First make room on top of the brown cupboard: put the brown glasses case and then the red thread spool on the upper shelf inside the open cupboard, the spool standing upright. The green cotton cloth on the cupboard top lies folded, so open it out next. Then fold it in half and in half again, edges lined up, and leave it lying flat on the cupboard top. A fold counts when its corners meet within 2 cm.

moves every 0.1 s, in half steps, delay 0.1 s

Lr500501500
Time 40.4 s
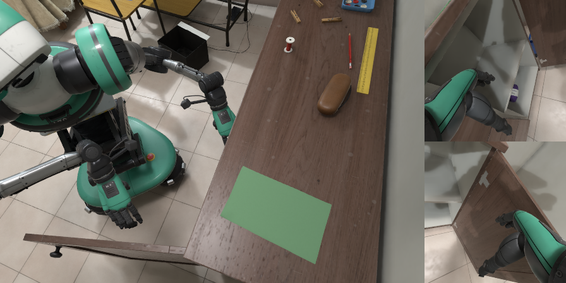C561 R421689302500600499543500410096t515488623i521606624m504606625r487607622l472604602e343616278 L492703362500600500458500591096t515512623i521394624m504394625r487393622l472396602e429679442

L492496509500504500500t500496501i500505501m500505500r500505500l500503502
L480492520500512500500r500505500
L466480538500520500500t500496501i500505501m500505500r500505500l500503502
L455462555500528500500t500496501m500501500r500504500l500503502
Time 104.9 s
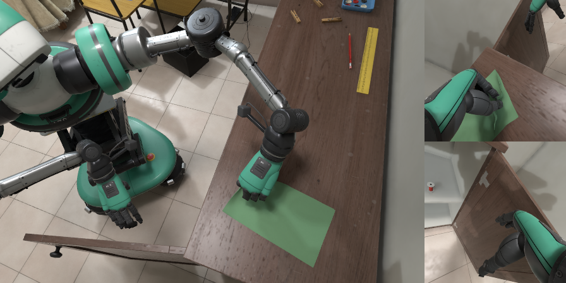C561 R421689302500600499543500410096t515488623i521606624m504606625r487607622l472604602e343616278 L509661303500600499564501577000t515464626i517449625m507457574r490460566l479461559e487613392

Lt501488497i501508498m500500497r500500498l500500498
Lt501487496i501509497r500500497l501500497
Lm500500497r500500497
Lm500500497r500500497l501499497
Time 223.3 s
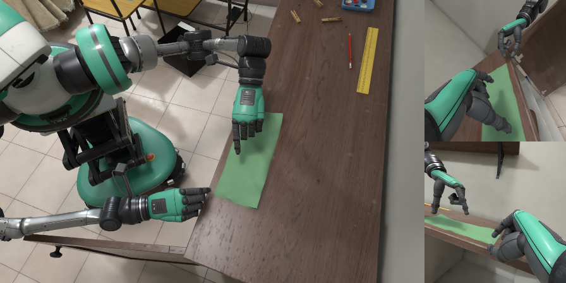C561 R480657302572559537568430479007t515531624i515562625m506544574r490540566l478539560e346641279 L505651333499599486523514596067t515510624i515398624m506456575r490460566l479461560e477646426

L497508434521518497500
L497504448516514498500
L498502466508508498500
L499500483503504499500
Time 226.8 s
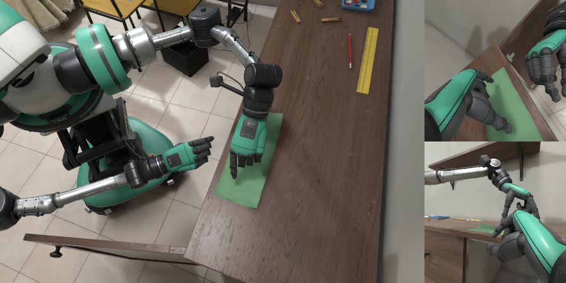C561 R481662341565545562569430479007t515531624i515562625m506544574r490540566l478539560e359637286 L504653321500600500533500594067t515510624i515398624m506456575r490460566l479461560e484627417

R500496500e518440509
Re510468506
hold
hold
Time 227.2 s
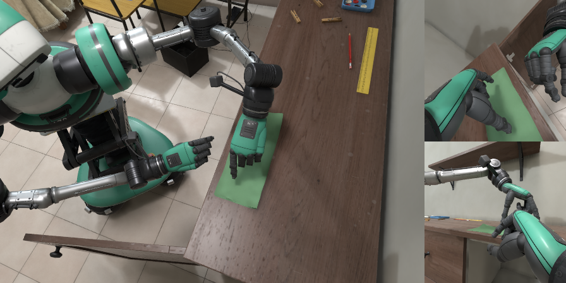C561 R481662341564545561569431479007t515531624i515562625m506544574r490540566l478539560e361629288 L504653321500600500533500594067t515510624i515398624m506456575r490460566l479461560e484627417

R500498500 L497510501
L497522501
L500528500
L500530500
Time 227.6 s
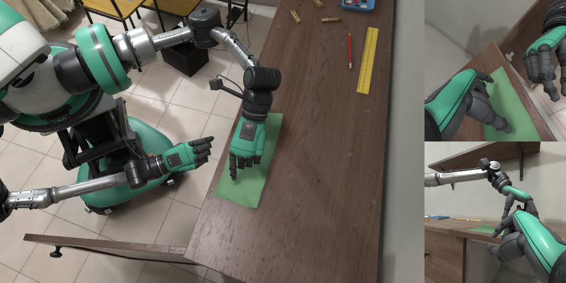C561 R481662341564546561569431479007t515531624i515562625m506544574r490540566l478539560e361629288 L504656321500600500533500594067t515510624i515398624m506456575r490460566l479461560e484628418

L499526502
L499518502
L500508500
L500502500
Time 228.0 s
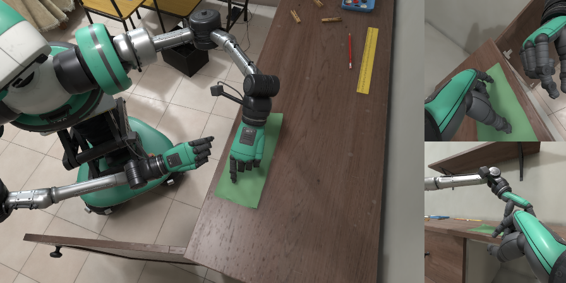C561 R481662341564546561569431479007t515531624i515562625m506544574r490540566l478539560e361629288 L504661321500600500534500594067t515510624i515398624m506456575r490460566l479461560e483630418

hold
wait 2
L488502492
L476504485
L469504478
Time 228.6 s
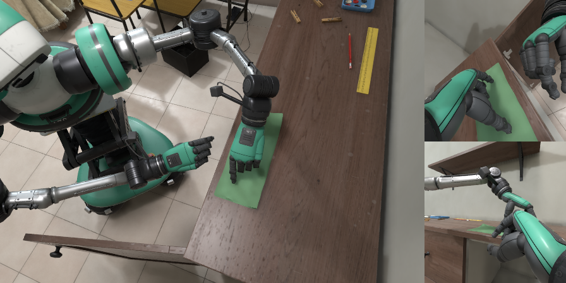C561 R481662341564546561569431479007t515531624i515562625m506544574r490540566l478539560e361629288 L502661320500600500533500594069t514511623i515398624m506456575r490460566l479461560e484629418

L466502476
L465502473498500499500t501497501
L463502472t501496501
L465502470i500499500
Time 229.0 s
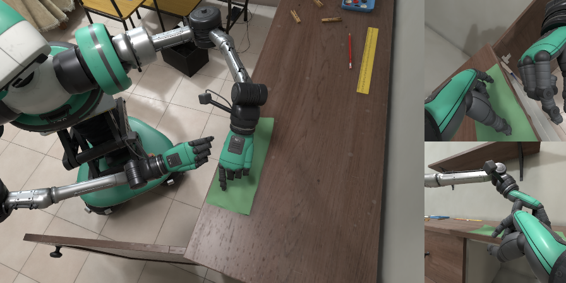C561 R481662341564546561569431479007t515531624i515562625m506544574r490540566l478539560e361629288 L495661315501600500534500594070t514512623i515398624m506456575r490460566l479461560e484625416

L468502468
L474502462t502496501
L478502457
L480502454
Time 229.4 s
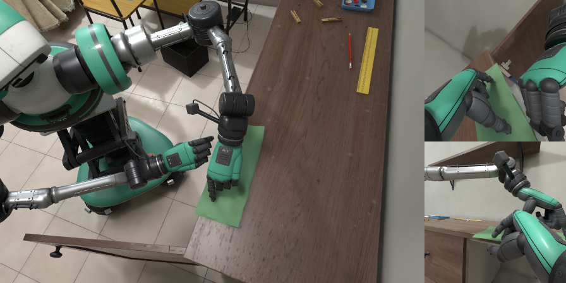C561 R481662341564546561569431479007t515531624i515562625m506544574r490540566l478539560e361629288 L490661309501600500534500594069t515510623i515396624m506456575r490460566l479461560e485620412

L481502455i500501500e503470462
L483502460
L487502468t500497501
L493502481
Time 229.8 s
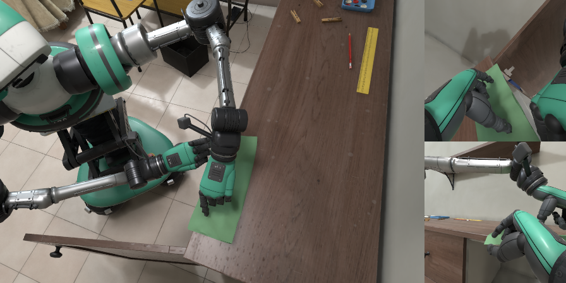C561 R481662341564546561569431479007t515531624i515562625m506544574r490540566l478539560e361629288 L485661299501600501534499594067t516510624i515398625m506456575r490460566l479461560e486611403

hold
Lt500496500i500501500
L500502500
Li500499500
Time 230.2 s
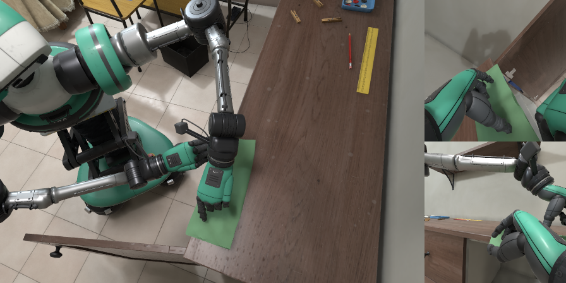C561 R481662341564546561569431479007t515531624i515562625m506544574r490540566l478539560e361629288 L485661297501600500533500594066t515509624i515398624m506456575r490460566l479461560e486610402

Lt500497500
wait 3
Lt500498501
hold
Lt500498501
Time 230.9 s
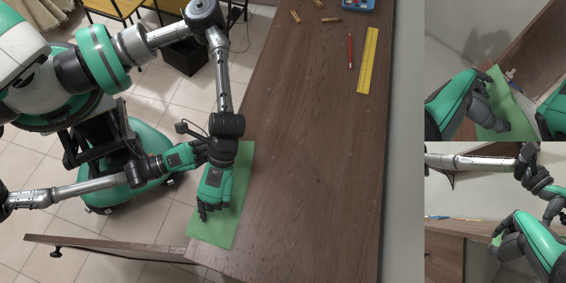C561 R481662341564546561569431479007t515531624i515562625m506544574r490540566l478539560e361629288 L485661297500600500533500594065t515506624i515397624m506456575r490460566l479461560e486610402

Lt500499500
hold
hold
hold
Lt501499500
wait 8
L506502494500504500500
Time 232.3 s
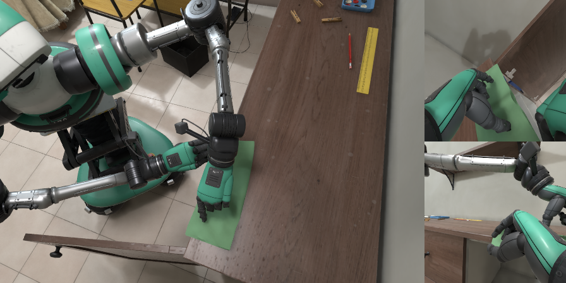C561 R481662341564546561569431479007t515531624i515562625m506544574r490540566l478539560e361629288 L485661297500600500533500594064t516506623i515397624m506456575r490460566l479461560e486610402

L512502489500506500500
L515502488499506502500
L512502489497506501500t499499500
R500500500
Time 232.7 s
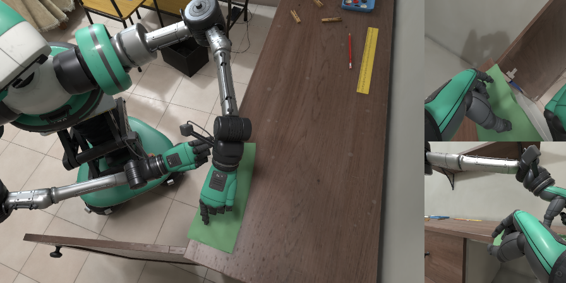C561 R481662341564546561569431479007t515531624i515562625m506544574r490540566l478539560e361629288 L487661295500600500537500593064t517506623i515397624m506456575r490460566l479461560e486609399

L504502498500502500500t498499500
hold
Lt497499500
hold
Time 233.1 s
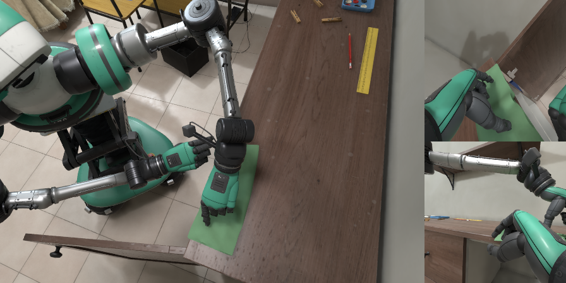C561 R481662341564546561569431479007t515531624i515562625m506544574r490540566l478539560e361629288 L487661294500600500538500592064t516505623i515397624m506456575r490460566l479461560e486609398

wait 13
Lt500499500
hold
hold
Lt500499501
hold
hold
Lt499500500
hold
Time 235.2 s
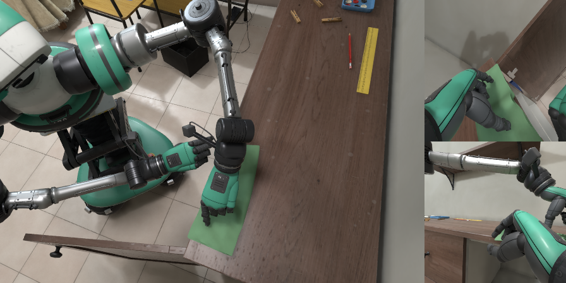C561 R481662341564546561569431479007t515531624i515562625m506544574r490540566l478539560e361629288 L487661294500600500538500592064t515505624i515397624m506456575r490460566l479461560e486609398

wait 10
Lt500500499
hold
hold
Lt500499501
hold
hold
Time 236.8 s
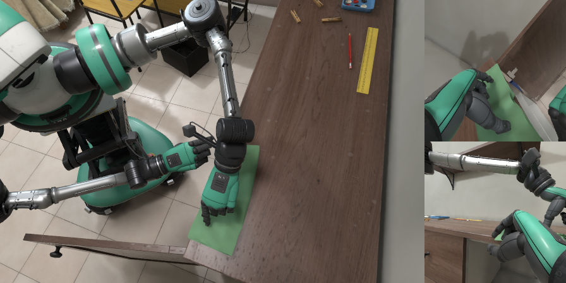C561 R481662341564546561569431479007t515531624i515562625m506544574r490540566l478539560e361629288 L487661294500600500538500592064t516506623i515397624m506456575r490460566l479461560e486609398

hold
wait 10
Lt500500499
hold
hold
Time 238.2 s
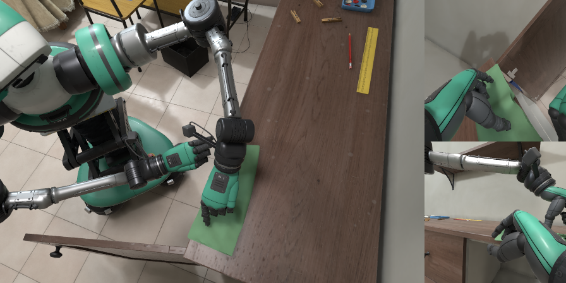C561 R481662341564546561569431479007t515531624i515562625m506544574r490540566l478539560e361629288 L487661294500600500538500592064t516505624i515397624m506456575r490460566l479461560e486609398

Lt500499501
hold
hold
hold
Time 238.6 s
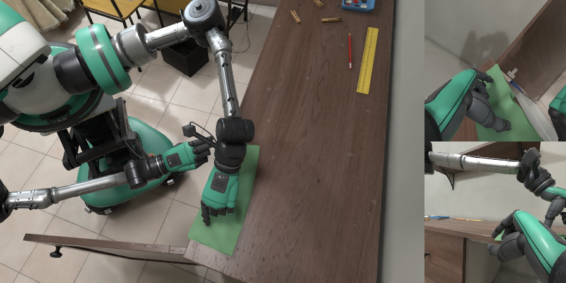C561 R481662341564546561569431479007t515531624i515562625m506544574r490540566l478539560e361629288 L487661294500600500538500592063t516505624i515397624m506456575r490460566l479461560e486609398

Lt500500499
hold
hold
Lt500499501
hold
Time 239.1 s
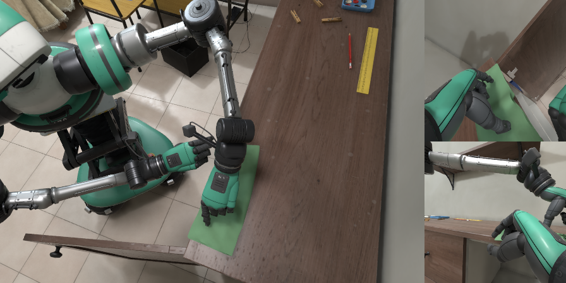C561 R481662341564546561569431479007t515531624i515562625m506544574r490540566l478539560e361629288 L487661294500600500538500592064t516506623i515397624m506456575r490460566l479461560e486609398

hold
Rt500496501i499504500 L503482502500496500500
Rt500491501i499509500 L507462507499490502500t499494502i500506501
Rt501488500i500512500 L524452522497480501500t500490501i500512501
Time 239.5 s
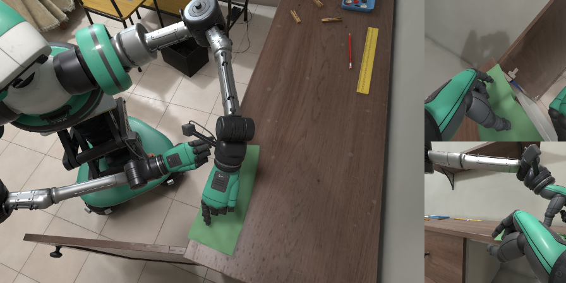C561 R481662341564546561569431479010t515529624i515564625m506544574r490540566l478539560e361629288 L488659295500600500536500593063t516504624i515397625m506456575r490460566l479461560e485608398

Rt500491500 L541458540498470499500t500489500i500514501
Ri500505500 L553468551500464500500t500493499i500512500
Rt500498500 L557480556502462501500t500493499i500511500
L553488558502462501500t500490500i500510500
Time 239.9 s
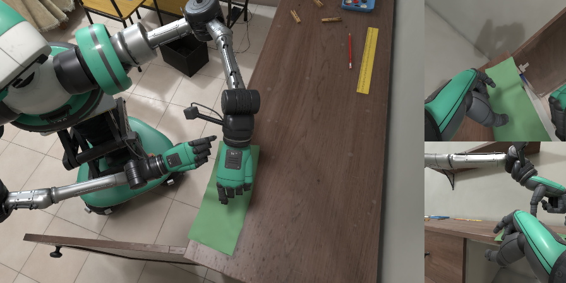C561 R481662341564546561569431479025t515519625i515575625m506544574r490540566l478539560e361629288 L497651303500600499514501599042t515493625i515414626m506456575r490460566l479461560e485612407

R501500498 L547492561500462500500t500499500i500501500
R509500497e502512504 L538498563501464498500t500495500i500505500m500500498r500500498l500500498
R522500492498502499500e507526507 L533502564503464499500t500499500m500500499r500501500l500501500
R528500490497502498500e510530511 L528506563502464501500t500497500
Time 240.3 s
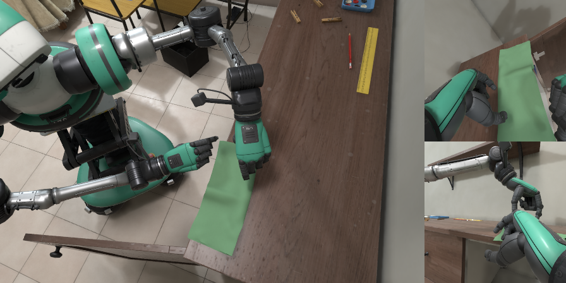C561 R482662341565546561569431479026t515519624i515575625m506544574r490540566l478539560e361630288 L507650316500600499486501599033t515487625i515421626m506456574r490460565l479461559e484626417

R529502488e511530512 L524508558502466501500t500500499m500500501r500500501l500500501
R530500486498502499500e514524516 L517504547503474499500t500494499i500506499m500500499r500499499l500499499
R528500487498502496500e515520517 L510504533503482499500t500498500i500500499m500500501r500499500l501500500
R526498488498502496500e517512518 L504502517i500498500
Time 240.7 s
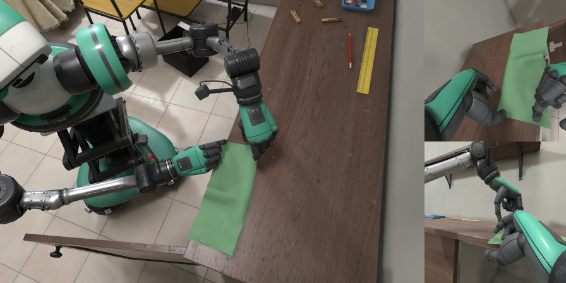C561 R489662338566546560568429480026t515519624i515575625m506544574r490540566l478539560e364636291 L512651327500600499464501593026t515483624i515427625m506456573r490460565l478461559e481642421

R524500489e515508517 Lm500500501r500500501
R513500494
R504502498 L500498500
hold
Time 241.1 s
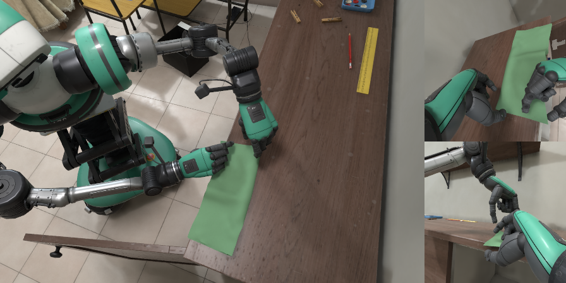C561 R493662336567546559567428480026t515519624i515575625m506544574r490540566l479539559e367637294 L512651329500600499462501593028t515483624i515423625m506456574r490460566l479461560e480643422

hold
hold
L500500500500498500500
L502500501500502500500t500494500i500505500
L502502501498510499500
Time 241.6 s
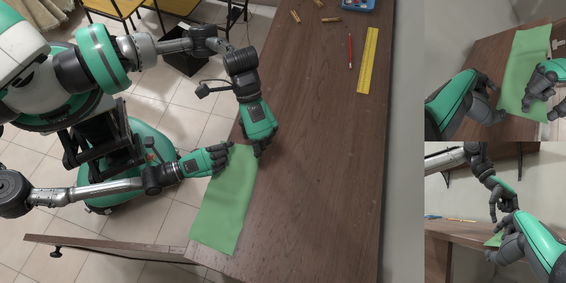C561 R493662336567546558567428480026t515519624i515575625m506544574r490540566l479539559e367638294 L512651329500600499462501592028t515483625i515423625m506456574r490460566l479461560e480643422

L504502500497520501500t500495500i500505500
L506502502496528502500t500499500i500501500
Rl500500501 L506502502494534501500t500495499i500506499m500500498r500500498l500499499
L507504504494536501500t500498500i500502500m499500500r500500499l500499500
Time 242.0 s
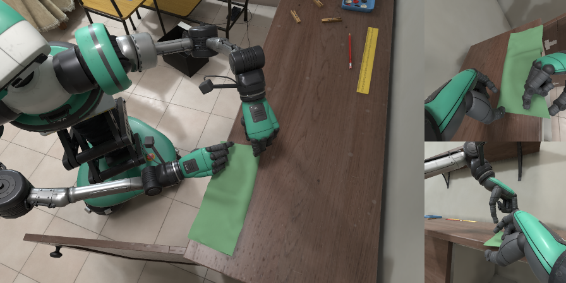C561 R493662336567546558567428480026t515519624i515575625m506544574r490540566l479539559e367638294 L513652329499600497478502598020t515478625i515428625m506456574r490460566l479461560e480644422

L507504504494536501500t500498500i500502500m499500500
L508502503494536501500t500496499i500504499m500500498r500500498l500500498
L508502503496536500500t500499500i500502500m501500500r500500501l500501500
L508504503496536500500t499501500i499499500m500500501
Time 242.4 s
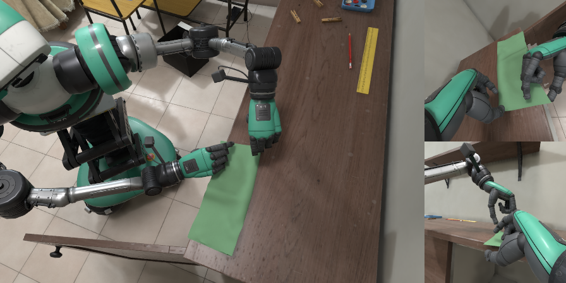C561 R493662336567546558567428480026t515519624i515575625m506544574r490540566l479539560e367638294 L514652329498600494502506600015t516474624i516432625m506457573r490460565l479460559e481643421

L508504503494536501500m500500502e509468494
Rl499499501 L508502503494536501500
L508504503496536502500
L508504503494536501500
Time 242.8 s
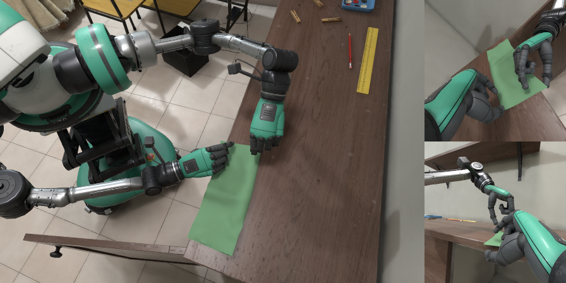C561 R493662336567546558567428480026t515519624i515575625m506544574r490540566l479539560e367638294 L515653330495600491530510595016t515475624i515431625m506457574r490460566l479461559e483636419

L508506503494536501500
Rl499500500 L507506504496538500500
R502502501498500499500 L507506504496536500500
R503502502495500497500 L508510503496536502500
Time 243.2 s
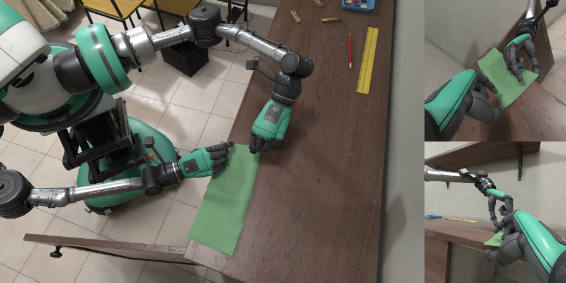C561 R493662336567546558567428480026t515519624i515575625m506544574r490540566l479539560e367638294 L517654331491599490555513583016t515475624i515431625m506457574r490460566l479461559e484624416

R504500500491500496500e501508503 L507512500496532502500
R507498500487500494500 L504514500496526500500
R507496500487502494500 L502518501497518501500
R504496500489500495500l501500500e501510503 L502526501
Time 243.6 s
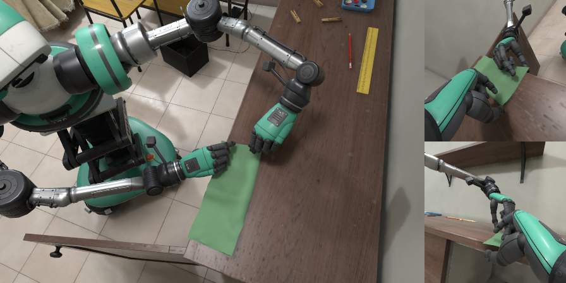C561 R495662336569548554564424486026t515519624i515575625m506544574r490540566l478539560e368639295 L518657331487599489573517566016t515475624i515431625m506457574r490460566l479461559e485613406

R502498501494500498500 L499522502500502500500
L499510502
hold
L500508500500500500500
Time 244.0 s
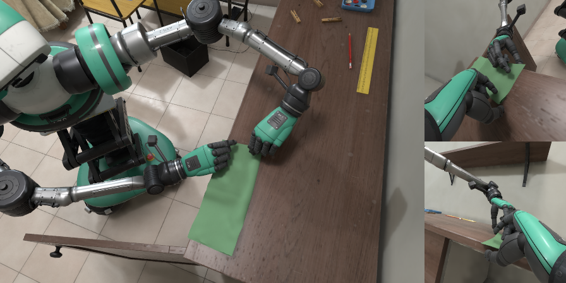C561 R495662336570549552563423488026t515518624i515575625m506544574r490540566l479539560e368640295 L518660331487599489575517564016t514475624i515431625m506457574r490460566l479461559e486613406

Lt501500501
L498506499t501496500i500504500
L498504499
L497502498t500495500i500504500
Lt500496500i500504500
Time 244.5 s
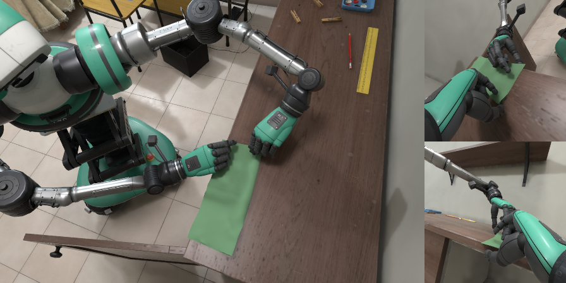C561 R495662336570549552563423488026t515518624i515575625m506544574r490540566l479539560e368640295 L518660331487599489575517564011t515472624i515434625m506457574r490460566l479461559e486613406

L497500498t500497500i500504500
L497500498t500496500i500505500
L497500498i500505500
L497500498t500496500i501505500
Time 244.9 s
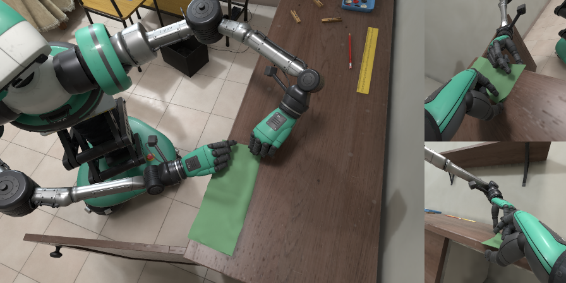C561 R495662336570549552563423488026t515518624i515575625m506544574r490540566l479539560e368640295 L517660330487599489575517564006t515468624i515439625m506457574r490460566l479461559e486613406

L497500498t500496500i501505500
L497500498t500496500i501505500
L497500498t500496500i500505500
L497500498t500496500i500505500
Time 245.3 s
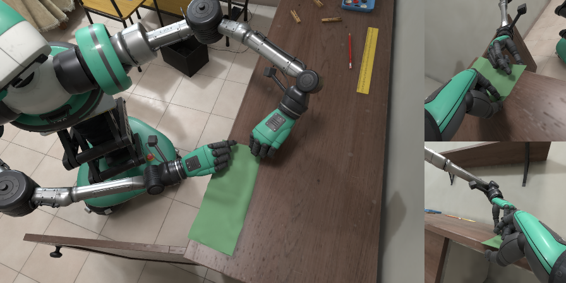C561 R495662336570549552563423488026t515518624i515575625m506544574r490540566l479539560e368640295 L517660330487599489575517564000t515463624i516445626m506457574r490460566l479461559e486613406

Lt500496500i501505499
L497500498t500496500i501506498
Lt500495500
Lt500493500
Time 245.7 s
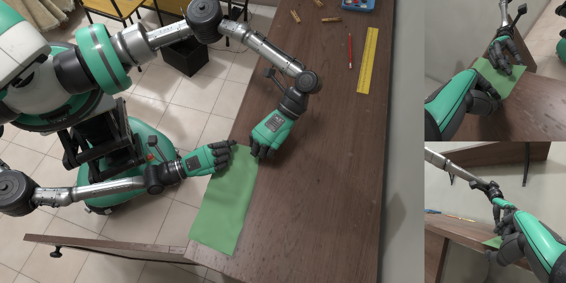C561 R495662336570549552563423488026t515518624i515575625m506544574r490540566l479539560e368640295 L516660329487599489575517564000t515462625i517449625m506457574r490460566l479461559e486613406

Lt500492499
Lt500491498
Lt500493498i500502500
Lt501490496i501506498m500500497r500500498l500499498
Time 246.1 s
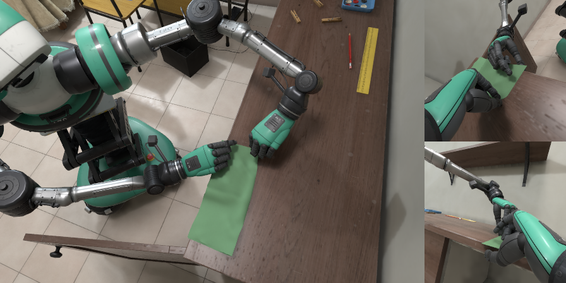C561 R495662336570549552563423488026t515518624i515575625m506544574r490540566l479539560e368640295 L516660329487599489575517564000t515460626i517448626m506457574r490460566l479461559e486613406

Lt501491497r500500497l501500497
Lm500500497r500500497l501499497
Lm500500497r500500497l501499498
Lm500500497r500500497l500499498
Rt500503500i500497500l500500499 L499492502t502495498i501504498r500500498
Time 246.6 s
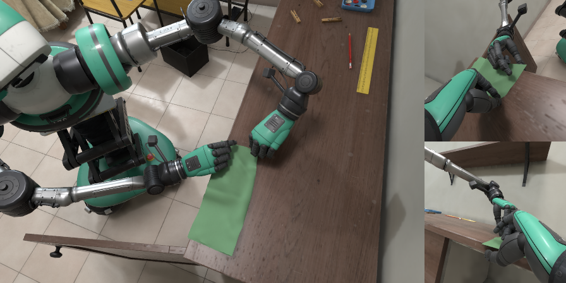C561 R495662336570549552563423488026t515518624i515575625m506544574r490540566l479539560e368640295 L516660329487599489575517564000t514458625i516447626m506457570r490460563l479460556e486613406

R497500501t500506499i500494499m500500498r500500498l501501498 L501476506t501507500i499493500m500500502r500500501l500501501
Rt500501500i500499500m500500501r500500501l501500500e495510497 L501470513495494504500t501519500i499482501m500500505l500500502
R497498501t500504499i500497499m499500500r500500499l500500499 L501476520487488509500t500524500i498480500m500500505r500500502l500500502
R497498501t500505500i501496500m500500498r500501498l500500498e494512498 L503488525484482514500t500517500i499484500m500500502r500500502l500500502
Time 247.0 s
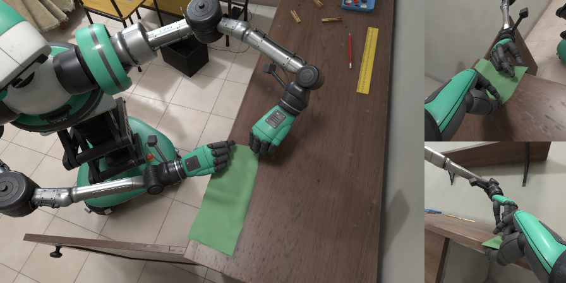C561 R495662336570549552563423488021t515521624i515572625m506544574r490540566l479539559e367642295 L516656331486598486573520566008t515469625i516436626m506457572r490460562l479460556e485617411

R496496502t500505499r500500497e494514498 L502494527481480514500t500508499m500500501r500500502
R496500502i500497500m500500497r500500497l501500497e494512498 L500500526480480516500r500500502l500500502
R496500502t500504499i500496499m500500497r500500497l500501498e496510500 L498504525480478516500r500500502
Rm500500497l500501498e496510500 L498502525480478516500
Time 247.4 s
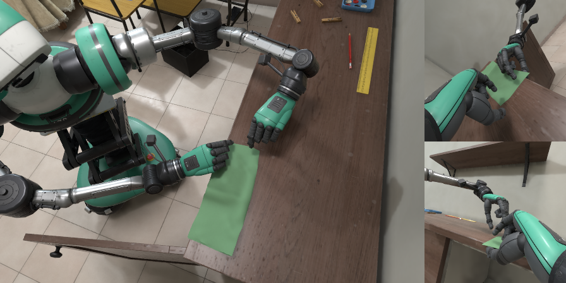C561 R494661336570549552563423488014t516527623i516567625m506544570r490540562l479539556e366644294 L517655336479593469559537572025t515481624i515425626m506457574r490460565l478460559e482638419

R496498500t499498501i499501501m500500504r500500504l500500504 L499500528480478516500
R496498500t499500501i499500501 L499502528480480516500l501501501
R496498502t499501501i499498501m500500505r500500504e496512500 L501500524481480514500
R496498502t500504500i500495500e496514500 L501502520485484512500
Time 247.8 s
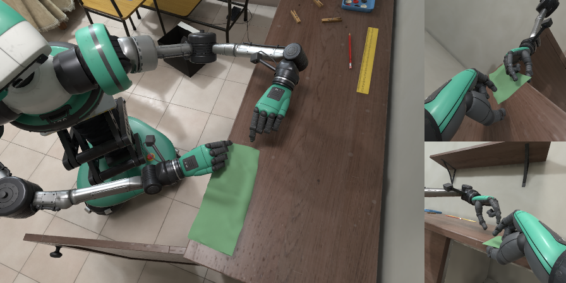C561 R494661336570549552563423488014t515527624i515567625m506543572r490540565l479539558e365645294 L516654340475585454544552573026t515481624i515425626m506457574r490460566l478461559e477652423

Rt500504500i500495500 L499500516490490508500
R497498501t500501500i500497499 L499500509494494506500
Rt501505499i501495498m500500498r500500498l500500498
Rt500499500i500501500m499500500r500500501l500499500
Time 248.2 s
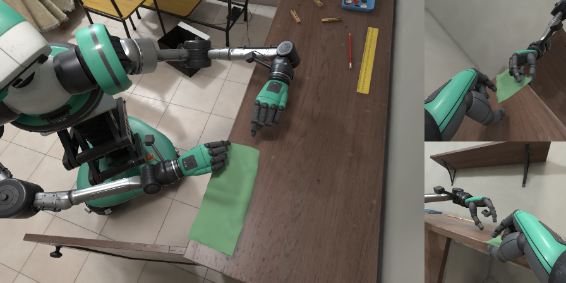C561 R493661336570549552563423488007t515531624i515561625m506543574r490540566l479539560e364647294 L517654343475579445533561572026t515481624i515425626m506457574r490460566l479461560e473659425

Rt500502500i500497500m500500499r500500499l500500499
Rt500499501i500502501m500500501r500500501l500500501
Rt500503501i500497501
Rt500504501i500497501
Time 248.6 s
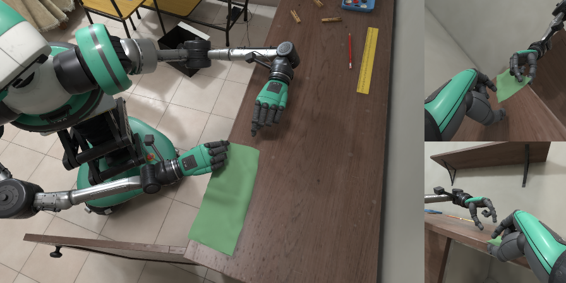C561 R493661336570549552563423488005t515532624i516560625m506543574r490540565l478539559e364647294 L517655343474579444533561572026t515481624i515425626m506457574r490460566l479461560e473659425

Rt500506500i500495500
Rt500507500i501493500
Rt500501499i501494499
Ri501494499
